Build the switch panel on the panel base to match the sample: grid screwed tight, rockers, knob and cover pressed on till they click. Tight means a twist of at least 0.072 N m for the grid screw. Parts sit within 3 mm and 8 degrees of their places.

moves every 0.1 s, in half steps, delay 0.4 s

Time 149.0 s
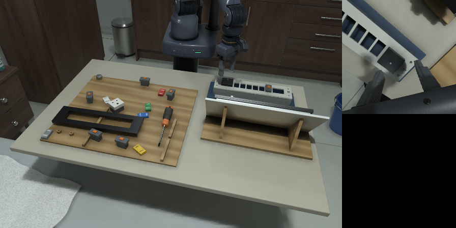C540 R553650495500600499423500436056e533540559

R375502523499536502500
R375502523499538502500
R375502523502538501500
R375502523502536501500
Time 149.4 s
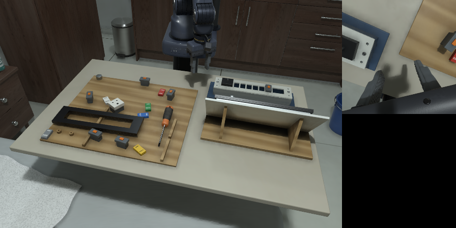C540 R523651501501600500407501463056e519536564

R377504522499536502500
R382510522499536502500
R393520520500534500500
R428532512502522501500
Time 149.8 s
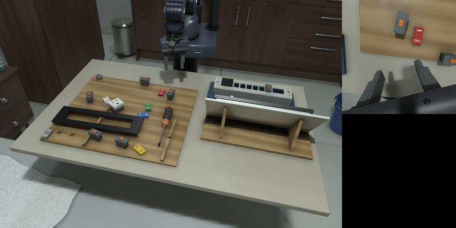C540 R497652506501600500401501490056e508536566

R467540506
R491528501
hold
hold
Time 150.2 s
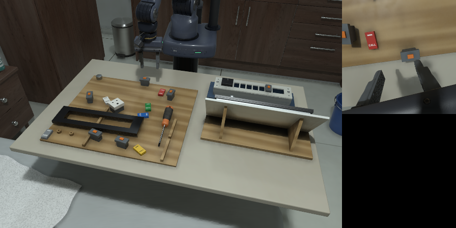C540 R475654510501600500401501513056e500537565

hold
hold
hold
hold
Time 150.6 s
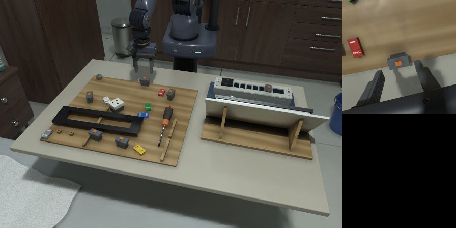C540 R471660511500600500401500516056e497540562

R502500501
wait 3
R499522502498506499500
R501546503497512501500
R500550500
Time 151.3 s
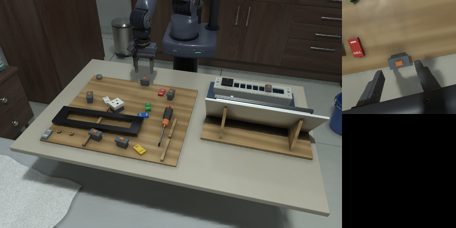C540 R471660510500600500401500516056e497540562

R500542500500502500500
R499524502
hold
hold
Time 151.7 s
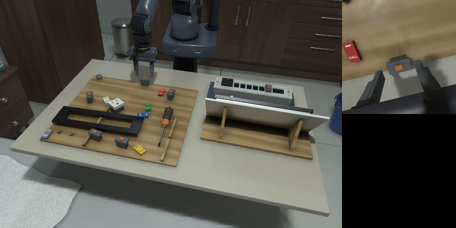C540 R471666511500600499402500521056e496542559

R502498501500500500460
R502500501500500500460
R499500502500500500460
R499500502500500500460
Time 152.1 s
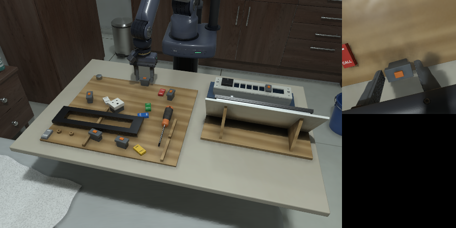C540 R471670510500600500402500521056e494545556

R499500502500500500490
R499500502500500500490
R499500502500500500490
hold
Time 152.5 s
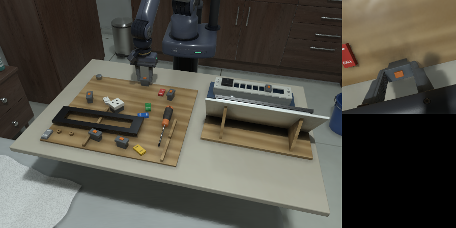C540 R471670510500600500402500521043e494545556

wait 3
R500468500
R504432500500494500500
R522408498500478500500
R546408492500462500500
R579436486500456500500
R606468482500456500500
R618490480502458501500
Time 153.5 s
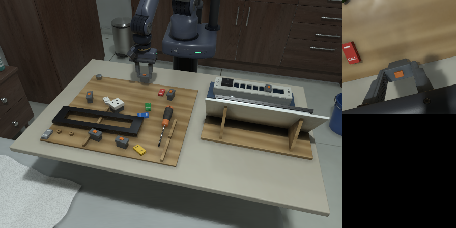C540 R472664510500600500402500520043e496541560

R620498479500460500500
R620502479501462498500
R620504479501462498500
R621502477498462499500
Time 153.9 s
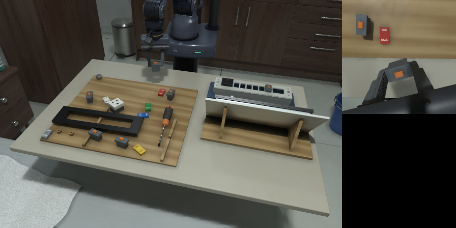C540 R487650508500600499401499490043e506535567

R620502479498462499500
R620502479501462498500
R620504479501462498500
R618504480501462498500
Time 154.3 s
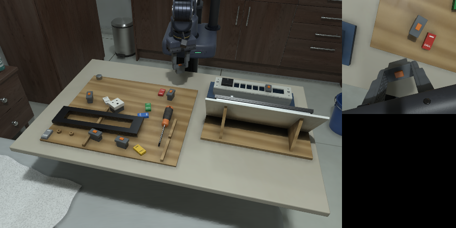C540 R513650503499600500408499461043e517535565

R620502479500462500500
R620502479500462500500
R618502480499462497500
R616502479499462497500
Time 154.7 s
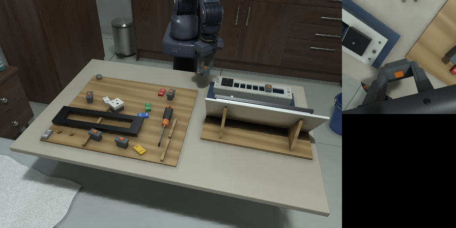C540 R539650498499600500423499437043e527538562

R618502480500462500500
R616504479500462500500
R606508482501464498500
R574520488501474498500
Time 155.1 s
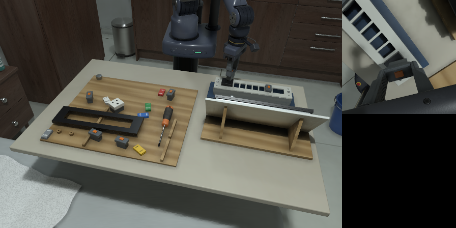C540 R565651493499600500444499417043e539543557

R539530494499488497500
R514522497499496497500
hold
hold
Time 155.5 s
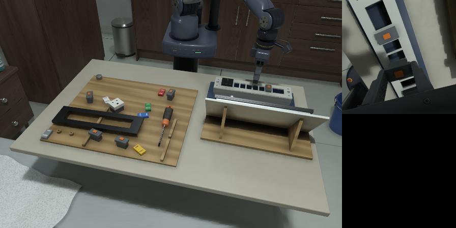C540 R590652489499600500469500405043e552552551

hold
hold
hold
R497498503
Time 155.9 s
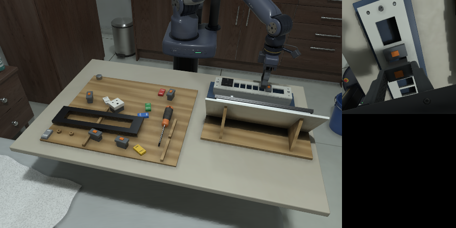C540 R595656487500600500475500403043e556556549

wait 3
R497506501
R499516502498500499500
R499522502
R499518504
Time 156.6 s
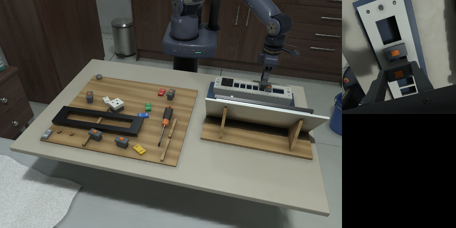C540 R595656488500600500475500403043e556556549

R497510501
hold
hold
hold
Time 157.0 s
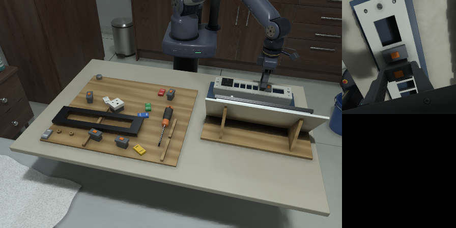C540 R595660488500600499475499403043e556557549

R499514504
R499530504500500500514
R497524501500500500510
R497508501
hold
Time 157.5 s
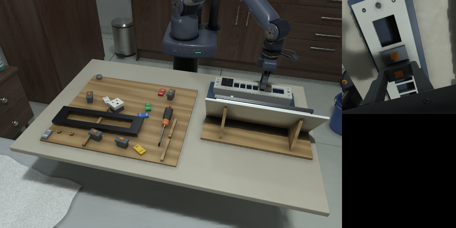C540 R595661488500600499475499403043e556558548

hold
hold
R499468504
R492436503500502500503
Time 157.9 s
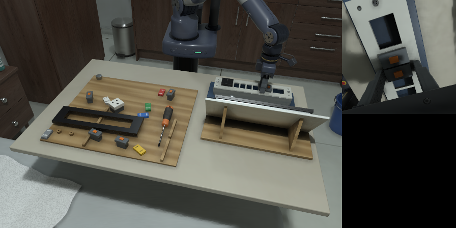C540 R595665488500600499475499403053e557559547

R466422499500504500500
R432432499500506500500
R404458498500506500500
R389484499500506500500
R382500498500506500500
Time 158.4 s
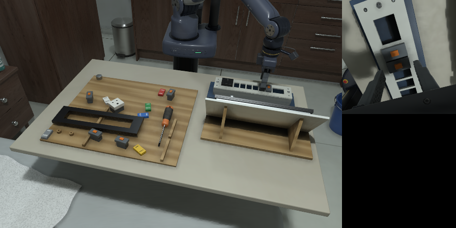C540 R594657488500600500474499403053e556556549

R382502498500504500500
R384502499500504500500
R383502497500506500500
R382502498
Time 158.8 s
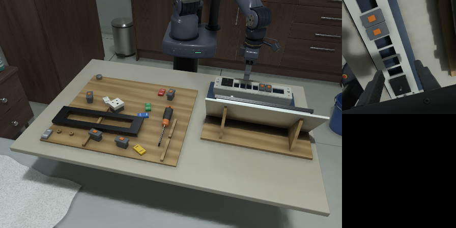C540 R573650487500600500469500405056e545548553

R382502498499504502500
R382502498499506502500
R382502498499506502500
R382502498502506501500
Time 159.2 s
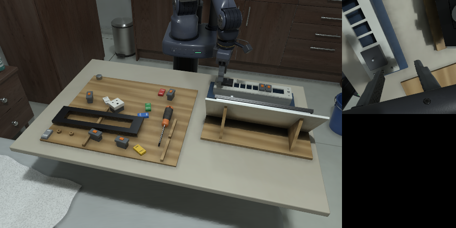C540 R545651486501600500466500406056e530543554

R387504498502506501500
R391512498499506502500
R408524500
R442534500
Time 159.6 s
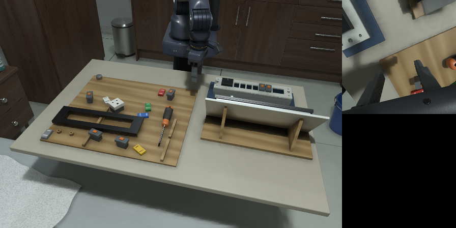C540 R520651486501600500462500408056e519542553

R474536500
R493524502
hold
hold
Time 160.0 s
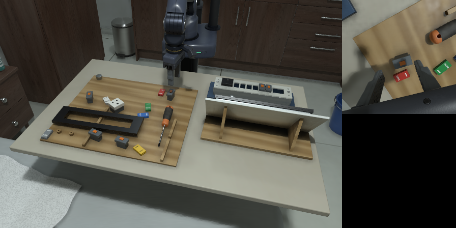C540 R501655485500600500460500409056e512544551

hold
hold
hold
R502500501
hold
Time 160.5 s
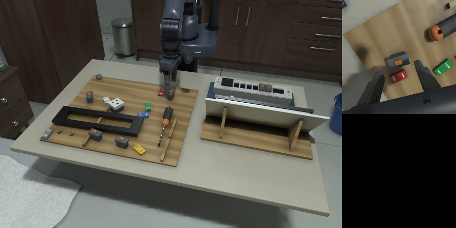C540 R500659485500600500460500409056e510546549

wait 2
R499522502500498500500
R501546503500494500500
R501552503
R499542502
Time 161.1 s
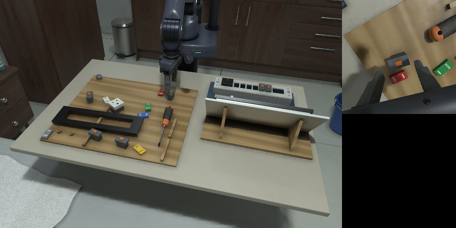C540 R500660485500600500460500409056e510546549

R499522502
R499506502
hold
R499498502500500500460
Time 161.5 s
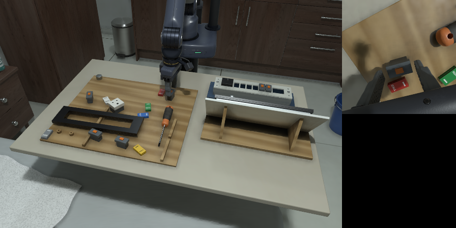C540 R500668485500600500462500407056e510550545

R499498502500500500460
R499498502500500500460
R499498502500500500460
R499498502500500500490
R499498502500500500490
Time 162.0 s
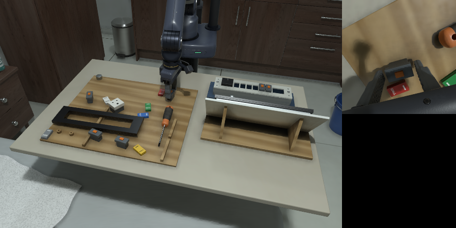C540 R500670485500600500462500407051e509551543

R499498502500500500490
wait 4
R500466500
R504430501
R525408503500498500500
R550408505500494500500
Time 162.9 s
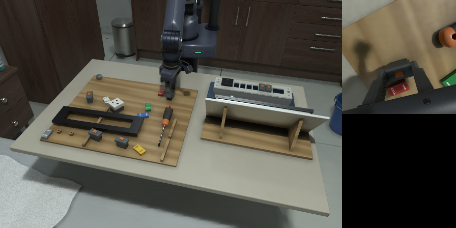C540 R500670485500600500462500407043e509551543

R584436505500494500500
R609472507500496500500
R622494508500494500500
R626500507
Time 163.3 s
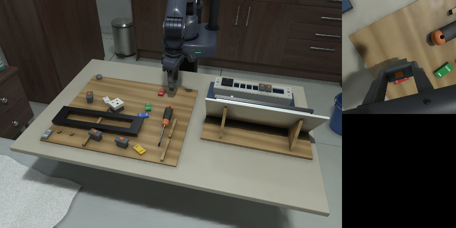C540 R504655485500600500463500407043e511546549

R624502506501496498500
R622502508501494498500
R622502508500494500500
R624502508500496500500
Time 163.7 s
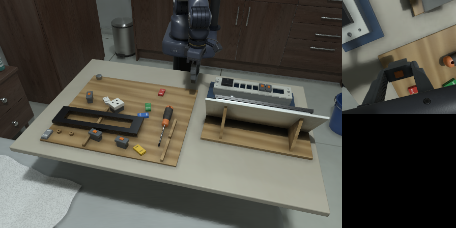C540 R531650487499600500467499406043e524542555

R624502508500496500500
R622502508501496498500
R620504507501494498500
R609508507
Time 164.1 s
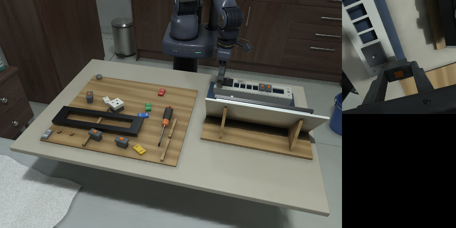C540 R554650488498600500470499404043e533543554

R577520507498498499500
R539530505
R513522501
R502508501
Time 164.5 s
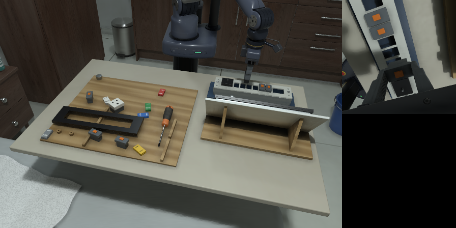C540 R581651489498600500474500403043e546548553

hold
hold
hold
hold
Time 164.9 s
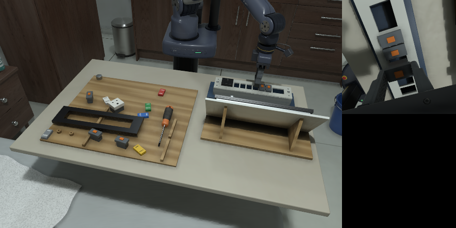C540 R589656489498600500474499403043e553553551

R496498500
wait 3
R499506504501500498500
R499516504500500496500
R497522501
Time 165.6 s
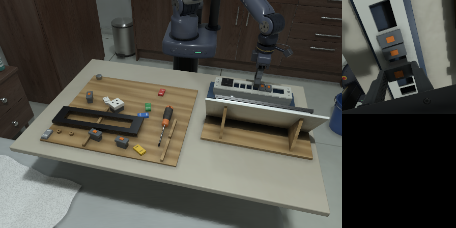C540 R588656489498600500474499403043e553553551

R499518502
R499510502
hold
hold
hold
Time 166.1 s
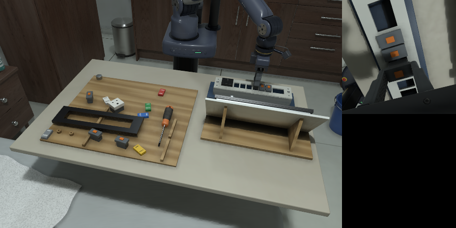C540 R588659489500600500474500403043e553554550

R499516502
R497532501500500500515
R497524501500500500510
R497506501500500500500
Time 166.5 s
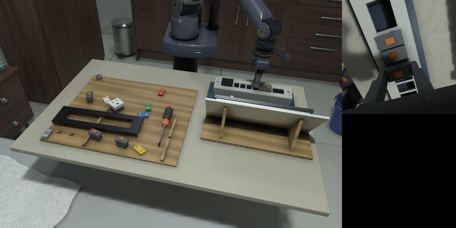C540 R588661489500600500474500403043e553554549

hold
hold
hold
hold
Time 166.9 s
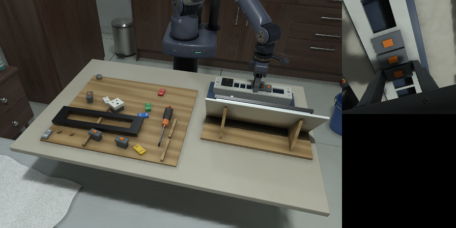C540 R588665489500600500474500403053e554556548

hold
R500500504
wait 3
R497464501
R491430501500498500504
R458420498500494500500
R419436498500490500500
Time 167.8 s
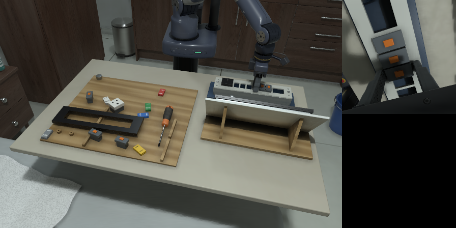C540 R588665489500600500474500403053e554556548

R390460495500490500500
R379486495500492500500
R373500495500492500500
R375500495500492500500
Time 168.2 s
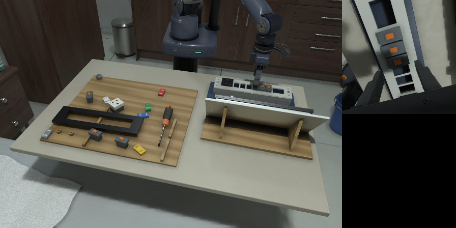C540 R583653489500600500478500403057e547548553

R373500495499492502500
R374500493499492502500
R373502495499492502500
R373502495500492500500
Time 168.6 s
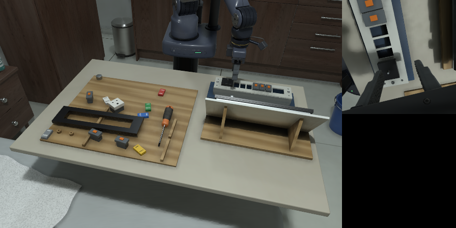C540 R560650488501600500483500401057e537544554

R377500496500492500500
R375500495499492502500
R373502495499492502500
R375502495499492502500
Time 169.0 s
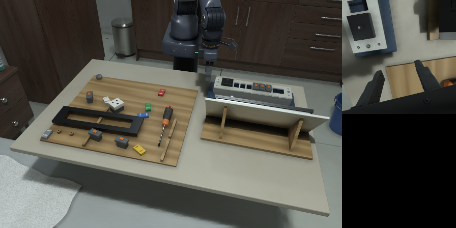C540 R530650487501600500490500400057e522542554

R375502495501492503500
R373500495501492503500
R374502493500492500500
R377502494500492500500
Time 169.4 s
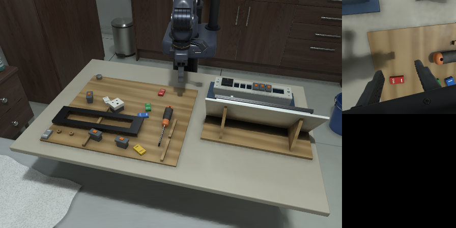C540 R503651485501600500496500400057e510543553

R375502495499492502500
R377500496499492502500
R377500496499492502500
R375502495499492502500
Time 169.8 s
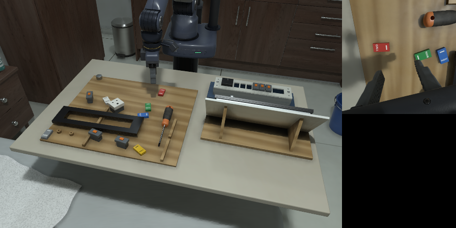C540 R476651484501600500503500400057e498548550

R377502494499492502500
R377504494500492500500
R381510496500492500500
R391520498499494502500
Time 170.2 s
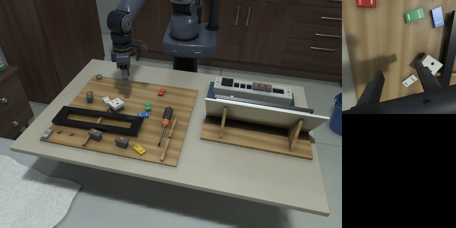C540 R449651483500600500509500400057e484556547

R430532498499496502500
R470538499
R494526500
R499508502
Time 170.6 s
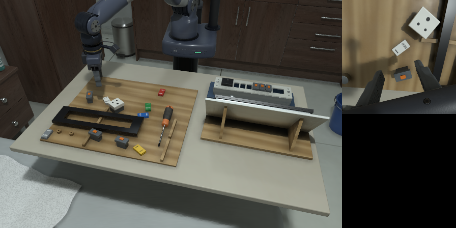C540 R423653481501600500515500401057e470570544

hold
hold
hold
hold
